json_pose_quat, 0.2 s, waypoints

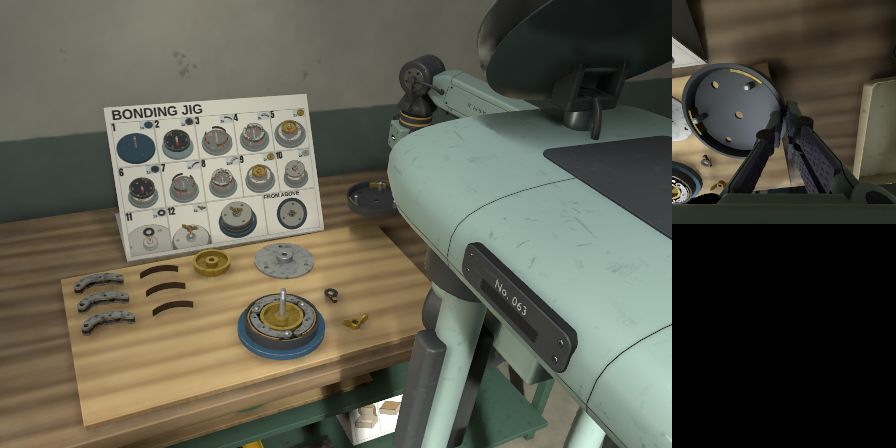R 699 -159 130, 0 -1 -100, -11 -99 1, 5. Base. Camera -271 462 726, 77 -37 -52, -39 -92 8
{"arm": {"position": [0.699, -0.159, 0.130], "rotation": [0.004, 0.998, -0.055, 0.003], "gripper": 0.005}, "base": [0.000, 0.000, 0.000]}

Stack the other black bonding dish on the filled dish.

{"arm": {"position": [0.674, -0.130, 0.139], "rotation": [-0.001, 1.000, -0.024, 0.003], "gripper": 0.000}}
